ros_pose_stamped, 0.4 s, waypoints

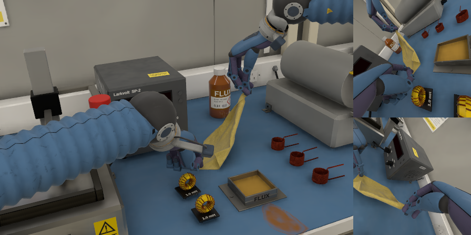R 868 -147 139, 7 -8 -99, 79 62 0, 0, tips 12 41 144, 22 39 141, 6 50 145, -11 42 138. L 737 79 9, 4 -3 -100, -78 63 -5, 0, tips 35 -90 107, 29 -120 142, 6 -31 68, -9 -29 62. Camera 144 291 463, 86 -29 -43, -35 -94 -5
right_pose: {position: {x: 0.8684, y: -0.1473, z: 0.1385}, orientation: {x: 0.436, y: 0.899, z: -0.023, w: 0.049}}
right_gripper: {position: 0.0000}
right_thumb: {thumb_x: 0.0120, thumb_y: 0.0408, thumb_z: 0.1435}
right_index: {index_x: 0.0223, index_y: 0.0389, index_z: 0.1411}
right_middle: {middle_x: 0.0056, middle_y: 0.0499, middle_z: 0.1446}
right_ring: {ring_x: -0.0106, ring_y: 0.0418, ring_z: 0.1376}
left_pose: {position: {x: 0.7370, y: 0.0793, z: 0.0086}, orientation: {x: -0.430, y: 0.902, z: -0.023, w: 0.011}}
left_gripper: {position: 0.0000}
left_thumb: {thumb_x: 0.0349, thumb_y: -0.0899, thumb_z: 0.1068}
left_index: {index_x: 0.0295, index_y: -0.1196, index_z: 0.1415}
left_middle: {middle_x: 0.0056, middle_y: -0.0309, middle_z: 0.0676}
left_ring: {ring_x: -0.0088, ring_y: -0.0289, ring_z: 0.0615}

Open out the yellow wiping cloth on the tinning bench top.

right_pose: {position: {x: 0.8619, y: -0.1385, z: 0.1585}, orientation: {x: 0.440, y: 0.897, z: -0.018, w: 0.042}}
right_thumb: {thumb_x: 0.0158, thumb_y: 0.0591, thumb_z: 0.1404}
right_index: {index_x: 0.0193, index_y: 0.0308, index_z: 0.1370}
right_middle: {middle_x: 0.0053, middle_y: 0.0391, middle_z: 0.1395}
right_ring: {ring_x: -0.0105, ring_y: 0.0420, ring_z: 0.1376}
left_pose: {position: {x: 0.7365, y: 0.0795, z: 0.0051}, orientation: {x: -0.430, y: 0.903, z: -0.015, w: 0.008}}
left_thumb: {thumb_x: 0.0349, thumb_y: -0.0898, thumb_z: 0.1068}
left_index: {index_x: 0.0295, index_y: -0.1146, index_z: 0.1435}
left_middle: {middle_x: 0.0057, middle_y: -0.0301, middle_z: 0.0677}
left_ring: {ring_x: -0.0087, ring_y: -0.0290, ring_z: 0.0618}
